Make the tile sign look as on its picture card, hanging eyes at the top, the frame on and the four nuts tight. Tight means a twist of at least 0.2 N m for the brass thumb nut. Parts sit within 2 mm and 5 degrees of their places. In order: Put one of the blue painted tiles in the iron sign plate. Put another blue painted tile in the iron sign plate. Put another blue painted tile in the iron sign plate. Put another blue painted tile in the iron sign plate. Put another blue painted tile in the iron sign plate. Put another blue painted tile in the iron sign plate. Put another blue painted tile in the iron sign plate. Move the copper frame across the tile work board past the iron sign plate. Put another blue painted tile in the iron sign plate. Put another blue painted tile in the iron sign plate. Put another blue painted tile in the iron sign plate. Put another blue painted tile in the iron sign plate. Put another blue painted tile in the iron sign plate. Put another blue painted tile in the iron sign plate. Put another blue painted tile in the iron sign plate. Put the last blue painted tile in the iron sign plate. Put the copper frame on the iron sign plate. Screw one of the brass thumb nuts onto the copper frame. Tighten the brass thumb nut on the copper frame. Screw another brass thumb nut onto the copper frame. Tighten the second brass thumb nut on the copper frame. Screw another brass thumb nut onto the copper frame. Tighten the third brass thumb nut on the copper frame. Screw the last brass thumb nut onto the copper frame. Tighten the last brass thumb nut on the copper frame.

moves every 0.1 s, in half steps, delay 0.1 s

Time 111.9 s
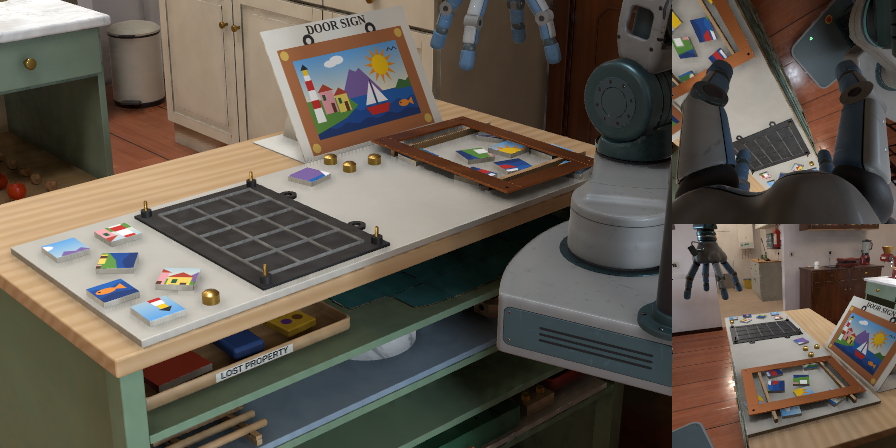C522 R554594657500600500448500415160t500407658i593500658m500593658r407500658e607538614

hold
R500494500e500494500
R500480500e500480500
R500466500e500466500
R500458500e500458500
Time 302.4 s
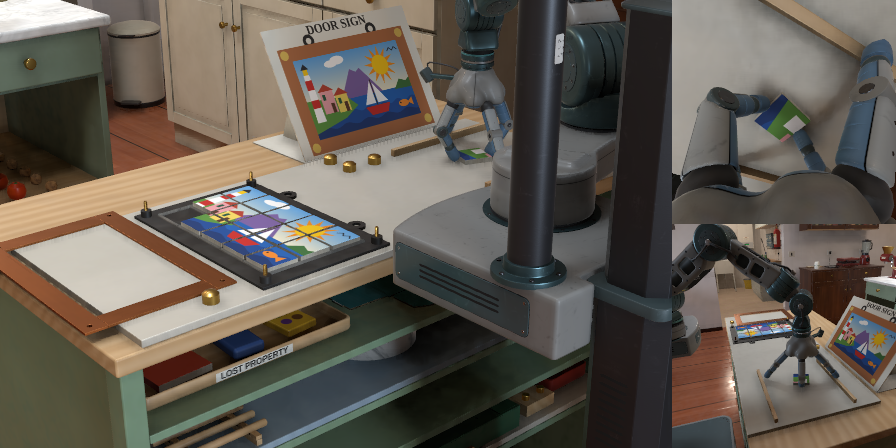C522 R558663739499600500594501534051t500462656i616500645m500532655r385500645e575556683

R503502499i493500505r507500505
Ri493500505r507500505
R503500499t500507498i493500505r507500504
R503498499i493500505m500492498
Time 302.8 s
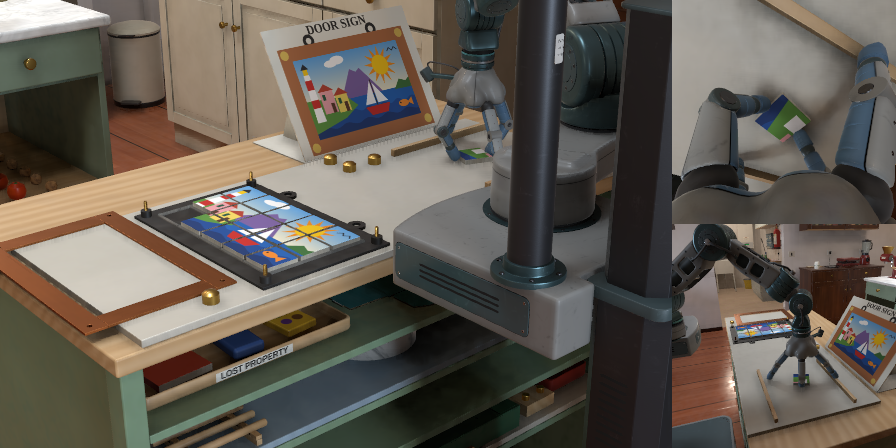C522 R558663739499600501594501534050t500463656i614500646m500533656r393500651e575555682

R503492499t500506499i493500505
R501480498i493500505r504500502
R500478500t500506499i493500504m500490497r505500502
R499486502
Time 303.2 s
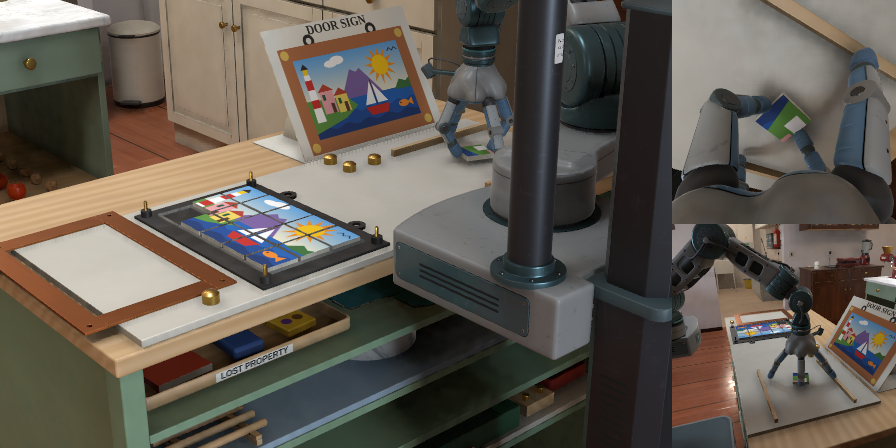C522 R559660739499600500594500534050t500464657i607500651m500534656r398500654e575554682

R500496500t500507498i499500501m500489497r504500502
Ri497500502
hold
R498496499i501500499m500490497
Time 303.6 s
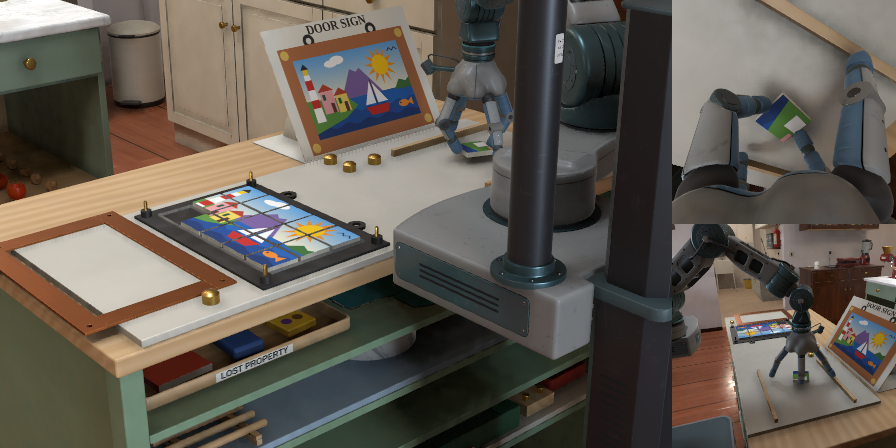C522 R559659739500600500594500533050t500464657i604500653m500533657r402500656e575554681

R492480494t500506499i502500499m500491497
R481464488501498498500i501500499
R462460478501496498500t500505499
R442468467501496498500i501500499
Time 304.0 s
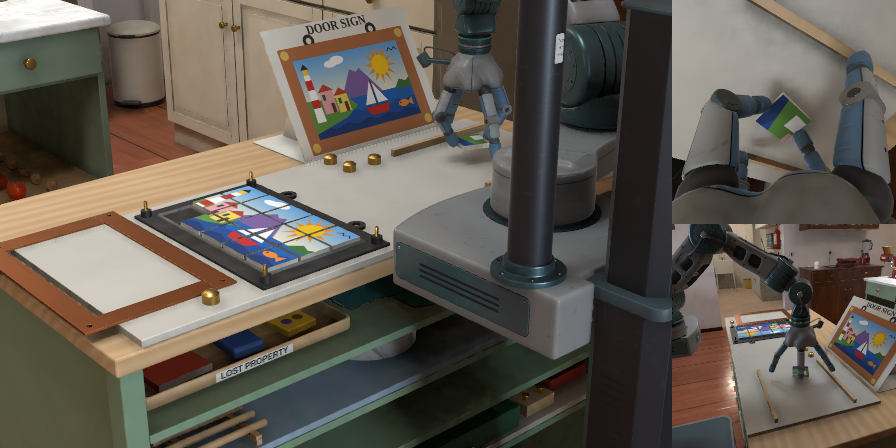C522 R556654737500600500594500534050t500464657i604500653m500533657r403500656e574551679

R419482456501494498500i498500501m500492497
R402494444502492496500e454490470
R392498438502490496500i496500502e447494472
R387498434502490496500
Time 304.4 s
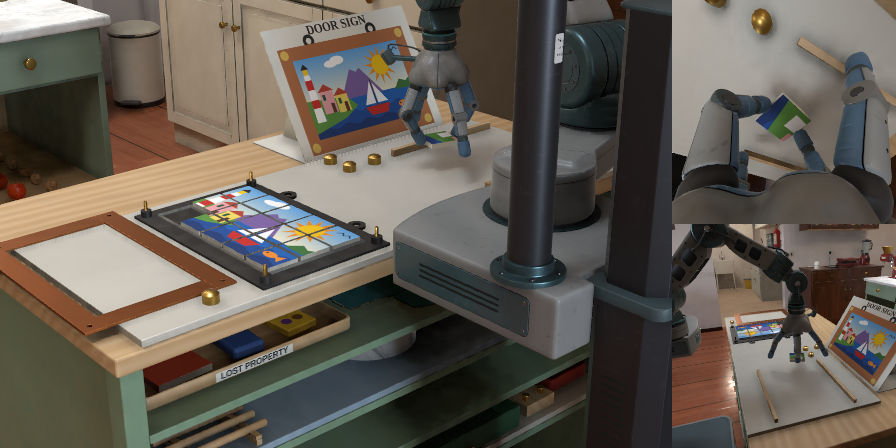C522 R538651728502600502592497539050t500464657i603500654m500534657r403500656e567547673

R382500434501490498500
R380502433501490498500i498500501
R382500434502490496500
R383498432502490496500
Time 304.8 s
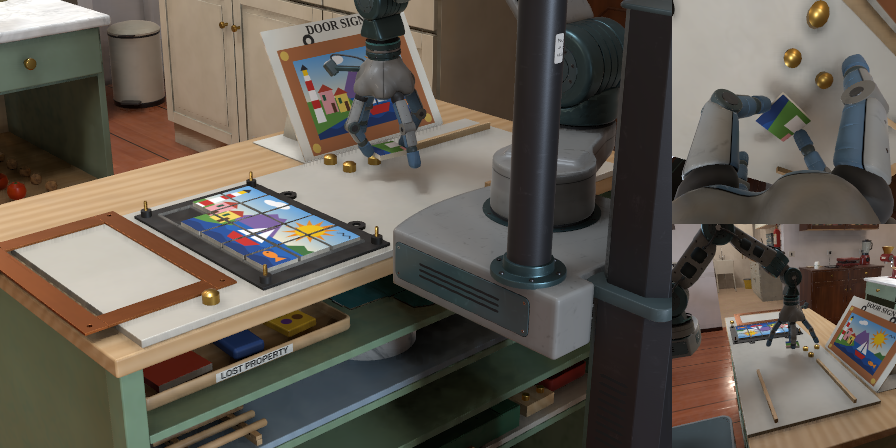C522 R514651714504600503589495545050t500464657i600500655m500534656r403500656e553546668

R381498431502490496500
R383500432503492497500e426516474
R381500431503490497500
R381500431501490498500
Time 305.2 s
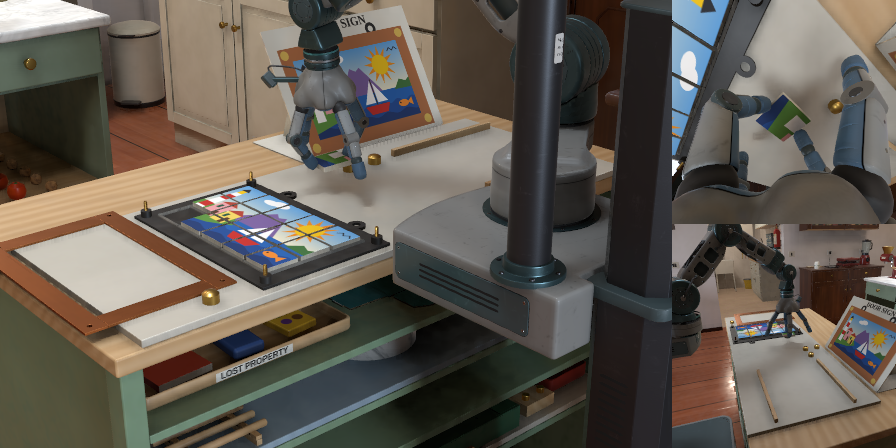C522 R489651700507600505586492551050t500464657i600500655m500534656r403500656e537547663

R381500431501490498500
R384500435502490496500
R385498433503490497500
R384500435503492497500
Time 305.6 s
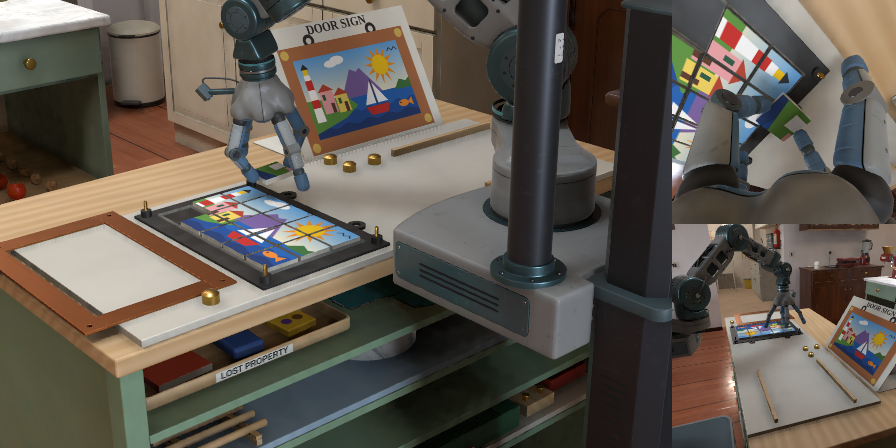C522 R465651686509599507582489557050t500464657i600500655m500534656r403500656e520551657

R388500436502492496500
R394500441501490498500e419542466
R412500451503492499500
R432502461503494499500
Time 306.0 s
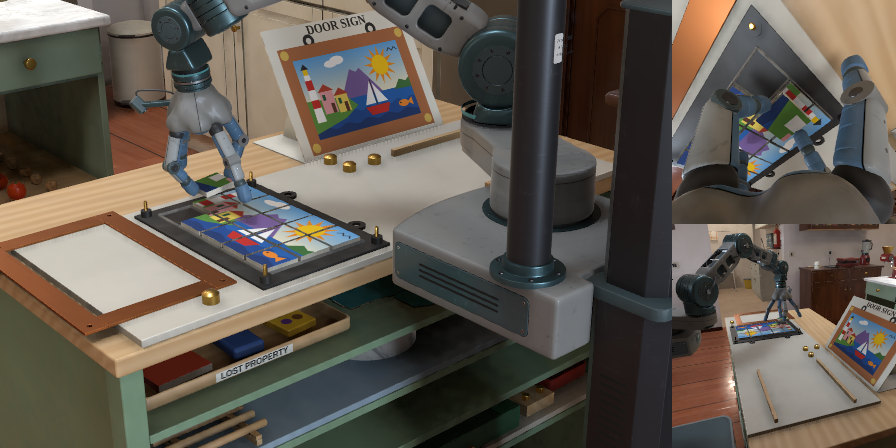C522 R442651673511599508578487562050t500464657i600500655m500533656r403500656e501558650

R453512472
R470524483500498500500
R487524495500498500500
R496516498
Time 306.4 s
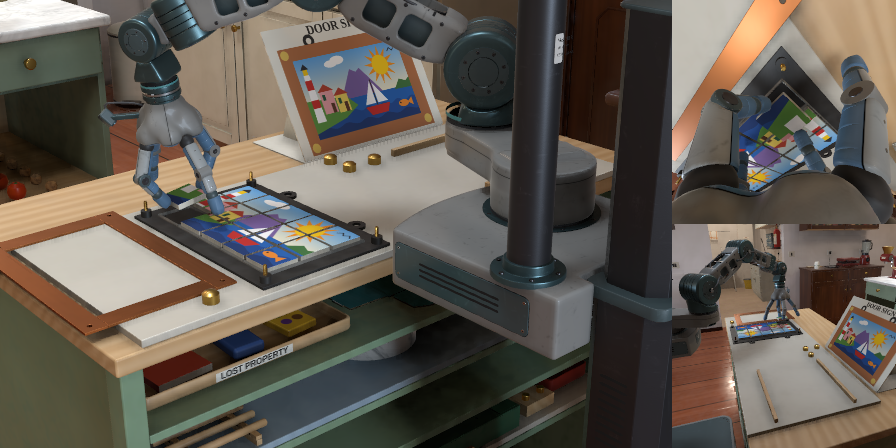C522 R433654668512599509576485563050t500464657i600500655m500533656r403500656e491564646

R500506500
R502502501
hold
hold
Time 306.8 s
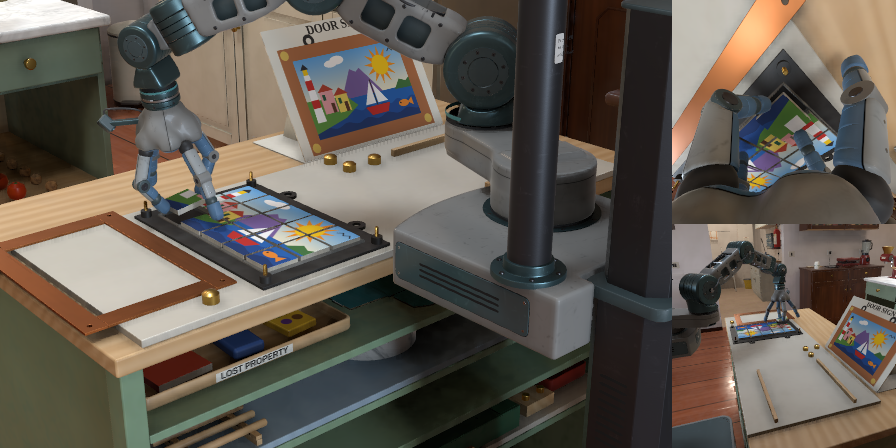C522 R433656668511599509576485563050t500464657i600500655m500533656r403500656e490565646

hold
R499510502t500504499m500494498r499500499
R498520504t500503499i501500499m500495499r497500498
R498520504i503500498m500496499r495500497
R499514502i505500497r494500497
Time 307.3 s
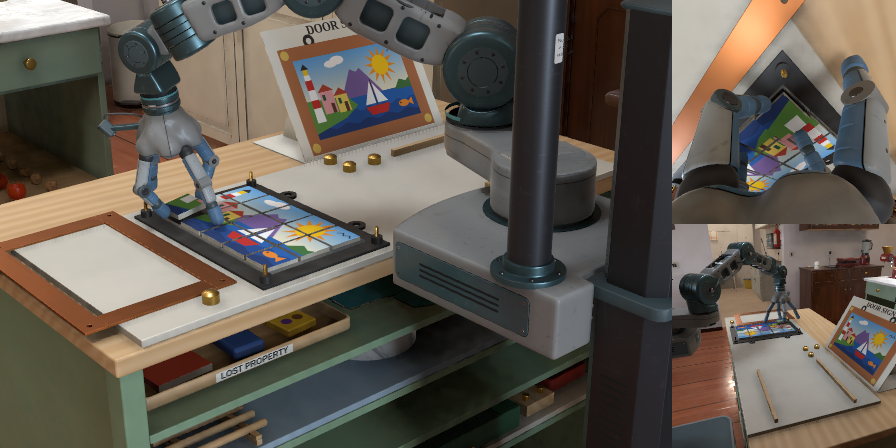C522 R433658669512599509576485563051t500464657i600500655m500534657r401500655e490566646

R500510500t500502499i506500497r494500497
R500508500i505500497r494500497
Ri505500497m500496499r495500497
Rt500501500m500496499r496500498
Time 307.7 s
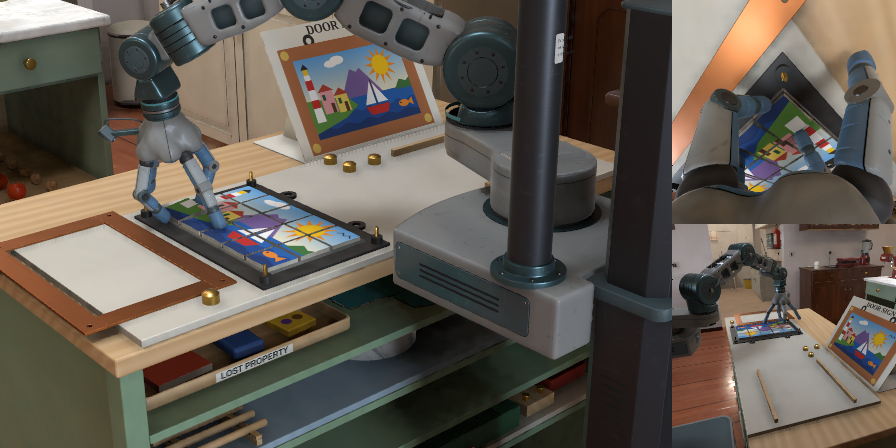C522 R433660669511599509576486563051t500464657i606500651m500534657r394500651e489568646

Ri503500498r497500498
hold
Ri502500499r498500499
R500504500i501500500m500498499r499500500
Rt500500499i499500501m500499500r501500501
Rt500498500m500502500
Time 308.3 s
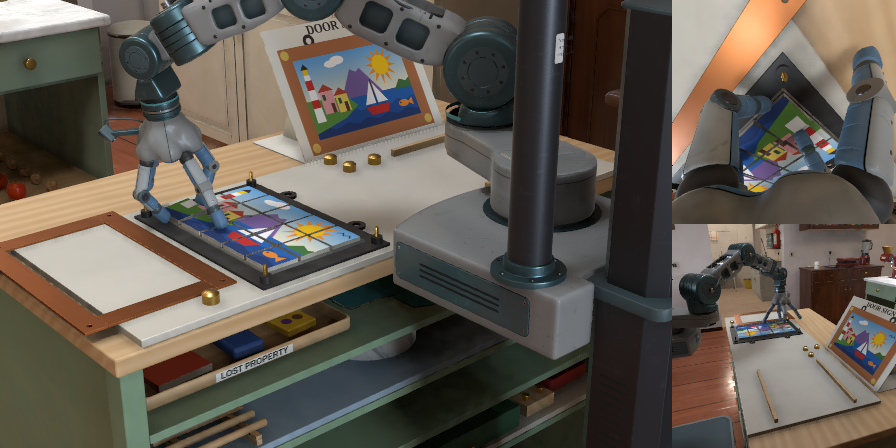C522 R433660669511599509576486563051t500465657i610500649m500535657r390500649e489568646

Rt500495500m500504500
Rt500490501i504500497m500510500r496500497
Rt500488501i509500493m500512500r490500493
Rt500487502i512500491m500508500r488500491
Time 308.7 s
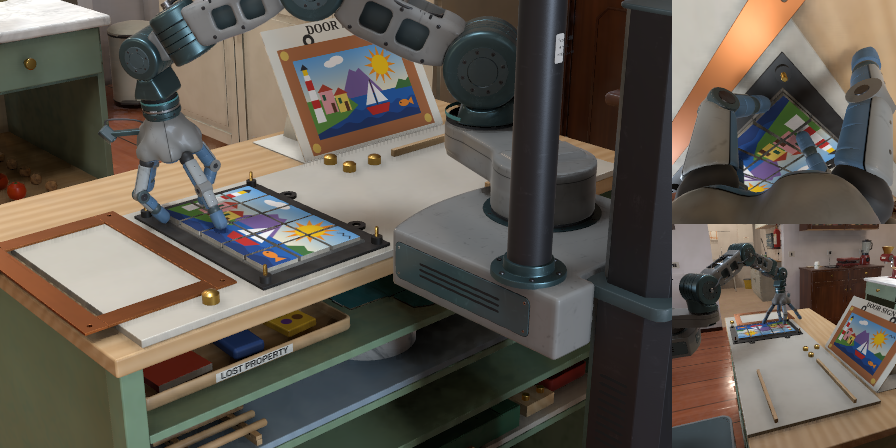C522 R433660669511599509576486563060t500462656i611500649m500541657r390500649e489568646

Rt500487502i510500492m500503500r490500492
R499498497t500488502i507500494r493500494
R499486497t500488502i504500496m500499500
R499472493499500502500t500491501
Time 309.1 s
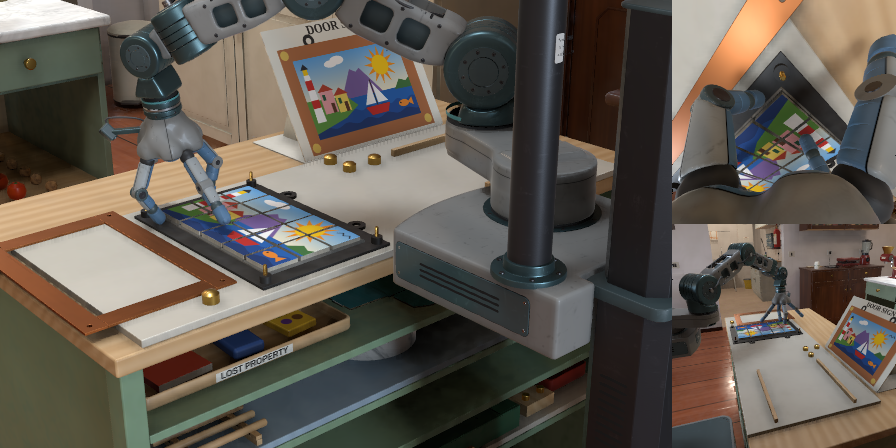C522 R433659669511599509576486563076t500451657i622500640m500546657r378500640e489567647

R496458488496500505500t500502500i502500499
R488460476492500508500t500507500r499500499
R477472460492500510500t500508499
R467486439491500511500
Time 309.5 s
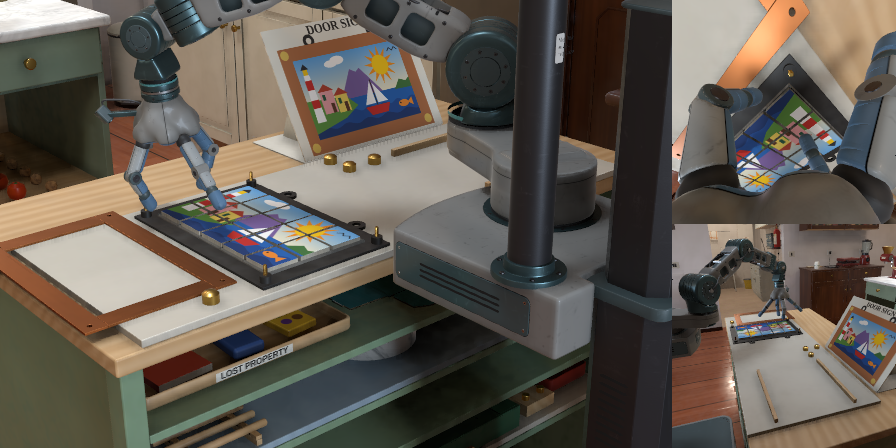C522 R431652665507600506577491564075t500451658i624500638m500546657r376500639e492563646

R457494422489500511500t500502500e492506484
R449500408492500508500e478514469
R445500402496500505500e466518458
R445498397
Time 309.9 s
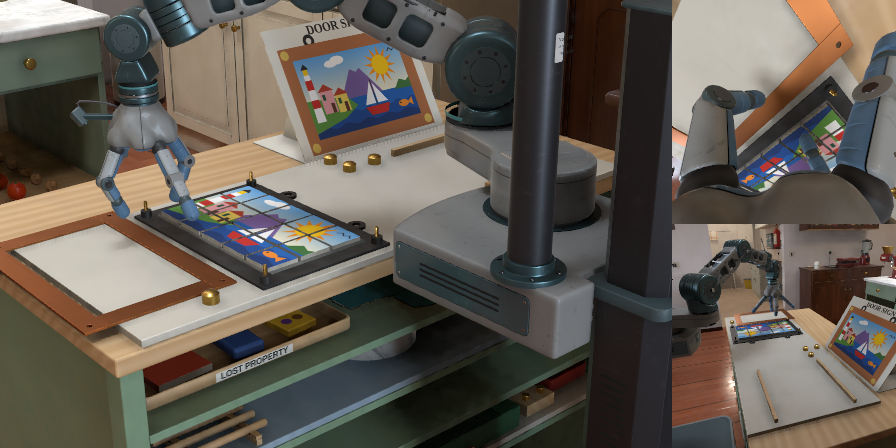C522 R421651648500600501577499564072t500454658i624500638m500546657r376500638e490564642

R447500402
R453508416
R462520430
R471528449
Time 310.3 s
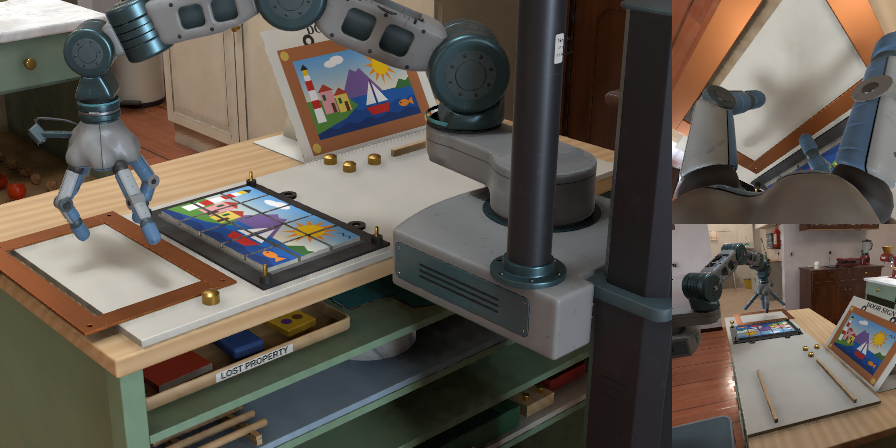C522 R411652629500600500577500564072t500454658i624500638m500546657r376500638e481568631

R481530468
R490524483
hold
R500502500
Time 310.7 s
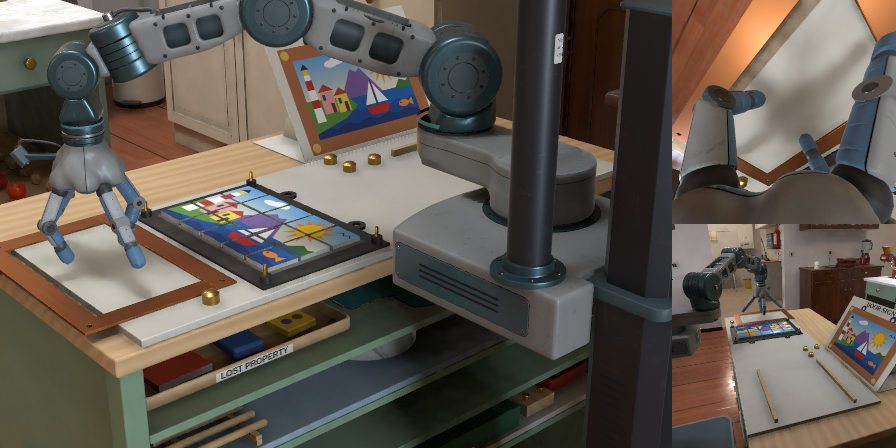C522 R407657623500600500577500564072t500454658i624500638m500546657r376500638e476572626

hold
hold
R503502503t500494500m500506501
R506506507t500482500m500518501
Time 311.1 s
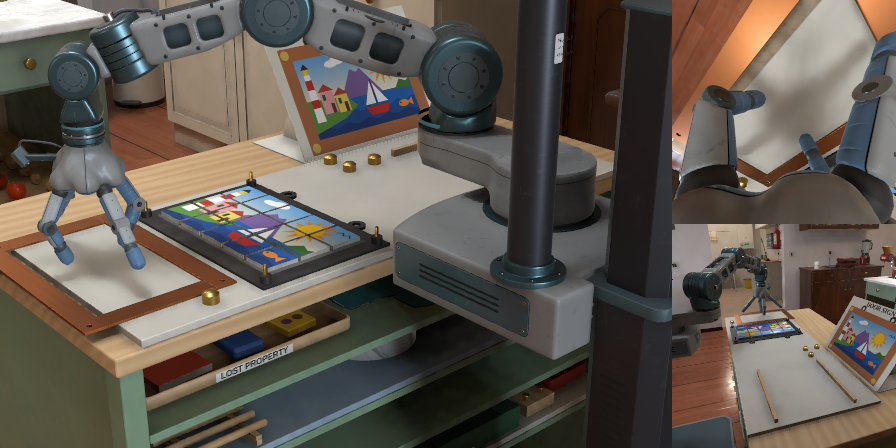C522 R407657623500600500577500564072t500454658i624500638m500546657r376500638e476572626

R504516506t500477500m500524500
R501524503
R500524500m500510499
R502518501
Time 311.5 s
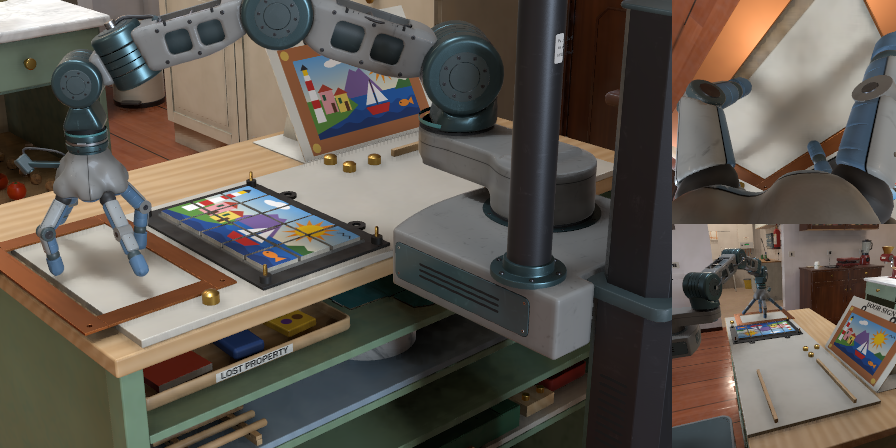C522 R408661624500600500577500564117t500432658i624500638m500568658r376500638e476573627

hold
hold
hold
R500500500t500494500m500506500
Rt500482500m500518500
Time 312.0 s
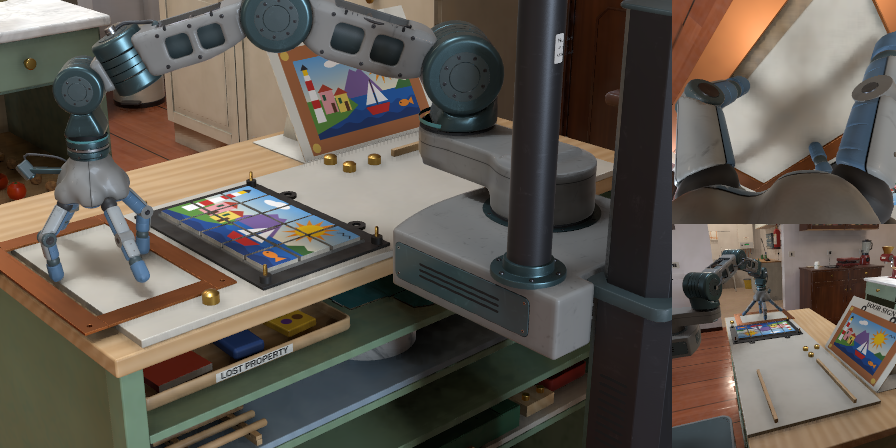C522 R408663624500600500577500564120t500430658i624500638m500569657r376500638e476574627

Rt500480500m500519501
Rt500486500m500517500
Rt500486498m500519497
Rt500481495m500523494
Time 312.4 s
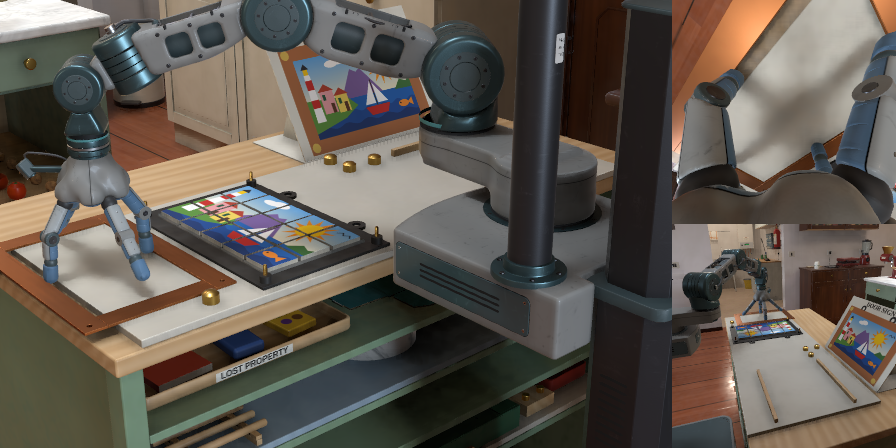C522 R408662624500600500577500564136t500421661i624500638m500576662r376500638e476574627

Rt500478493m500526492
Rt500475491m500529490
Rt500473489m500533487
Rt500471488m500537485
Rt500469486m500540482
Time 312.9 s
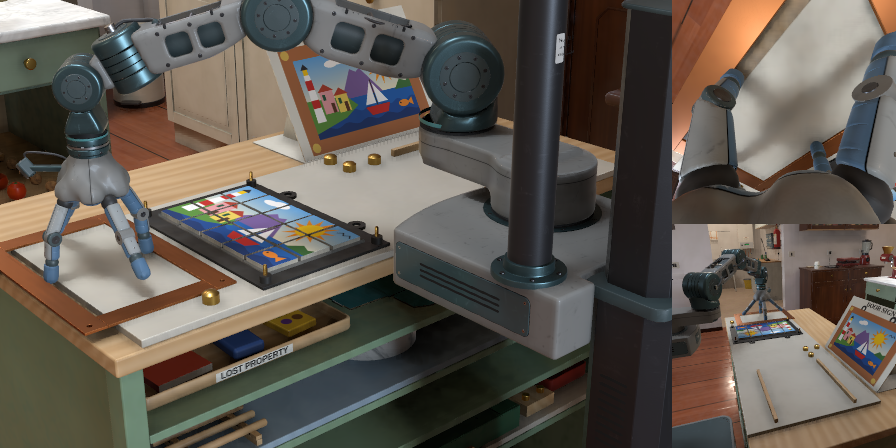C522 R408662624500600501577499564136t500420662i624500638m500575664r376500638e476574627

Rt500466484m500543480
R497508497499500502500t500464482m500546477
Rt500462480m500549473
R497506497t500460478m500552470
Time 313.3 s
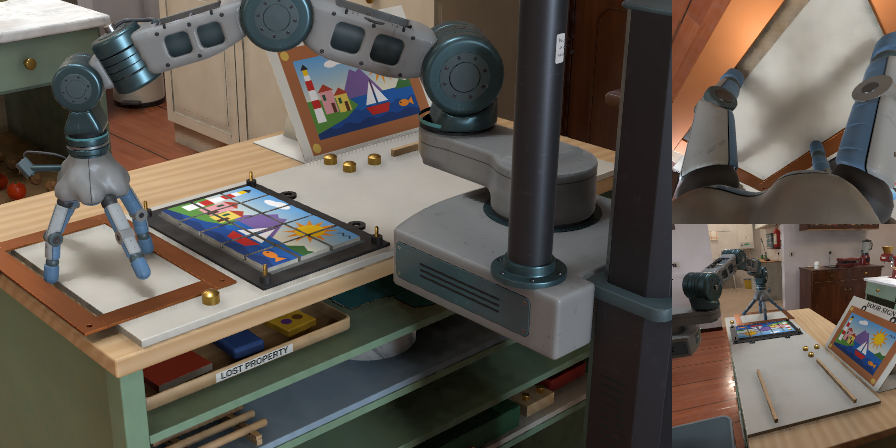C522 R408662624501600501577499564135t500420663i624500638m500575665r376500638e476574626

Rt500458477m500555468
R497502497t500458477m500559466
Rt500458477m500560465
R496498498t500458476
